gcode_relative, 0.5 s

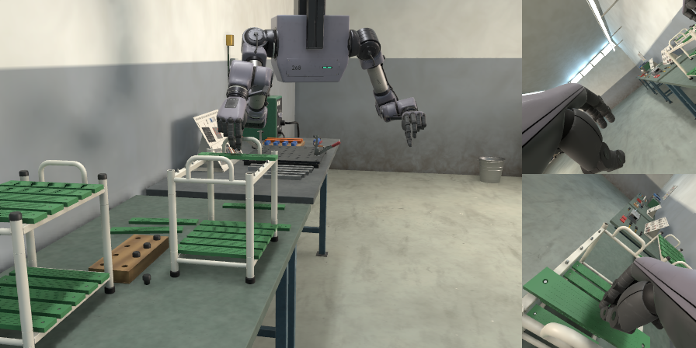R 639 -341 303, -5 1 -100, 94 -34 -5, 0, tips 15 43 123, 21 52 126, 5 48 124, -12 42 55, -28 40 51. L 393 284 272, 62 -11 -78, -74 24 -63, 43, tips 15 -18 124, 23 -76 126, 5 -75 126, -11 -40 66, -27 -38 60. Base. Camera 2190 -466 556, -97 12 -21, 12 99 0

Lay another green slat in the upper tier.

T1 G91 G1 X0.0 Y0.0 Z13.0
T1 M100 (thumb) 0.1 -2.8 1.0
T1 M100 (index) 0.0 1.2 0.6
T1 M100 (middle) 0.0 1.4 0.7
T1 M100 (ring) -0.1 -0.7 4.2
T1 M100 (little) -0.3 -0.8 3.1
T2 G91 G1 X0.0 Y0.0 Z0.0 A0.0 B0.0 C0.0 S42.6
